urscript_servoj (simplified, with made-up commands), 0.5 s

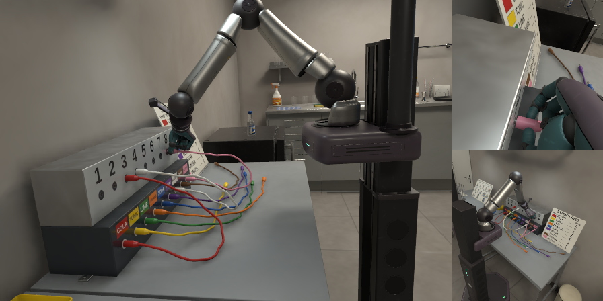R joints 15 46 25 98 101 -61 -10, 594 -109 166, 43 -11 -89, -24 -97 0, 2, tips 14 34 106, 18 59 108, 6 45 63, -10 43 56, -22 42 51. Torso joints 805. Base. Camera 320 1025 416, 7 -97 -21, -100 -6 -7
servoj([0.2660, 0.7988, 0.4334, 1.7111, 1.7606, -1.0714, -0.1709])
rq_move(248)
set_thumb([0.014, 0.034, 0.106])
set_index([0.018, 0.059, 0.108])
set_middle([0.006, 0.045, 0.063])
set_ring([-0.010, 0.043, 0.056])
set_little([-0.022, 0.042, 0.051])
set_torso([0.805])
set_base([0.000, 0.000, 0.0000])

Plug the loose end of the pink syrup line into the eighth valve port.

servoj([0.2535, 0.8005, 0.4153, 1.7204, 1.7022, -1.0461, -0.1081])
rq_move(255)
set_thumb([0.020, 0.050, 0.097])
set_index([0.022, 0.041, 0.095])
set_middle([0.006, 0.044, 0.063])
set_ring([-0.011, 0.042, 0.056])
set_base([0.000, 0.000, -0.0001])
